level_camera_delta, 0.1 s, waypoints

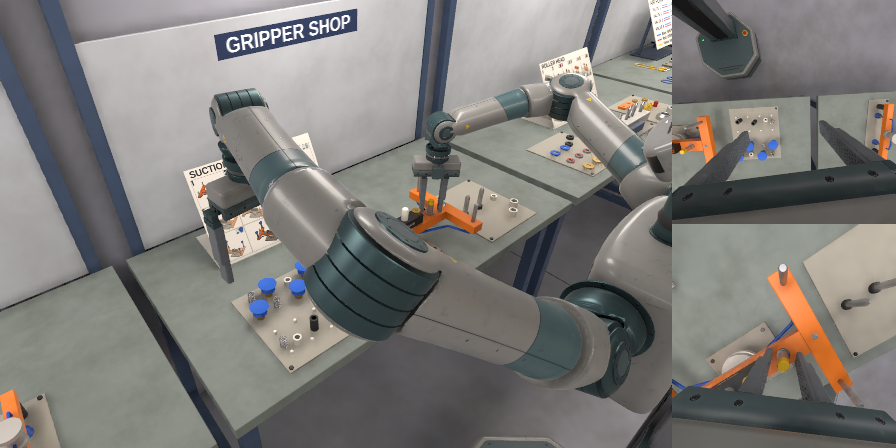R 275 770 1128, 0 100 0, 100 0 -3, 42. L -140 512 604, 0 100 0, -73 0 -69, 128. Base. Camera 887, -1 59 81, 100 2 0

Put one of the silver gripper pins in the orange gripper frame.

R499482499500501500500 L500500500500500500500 B500500500
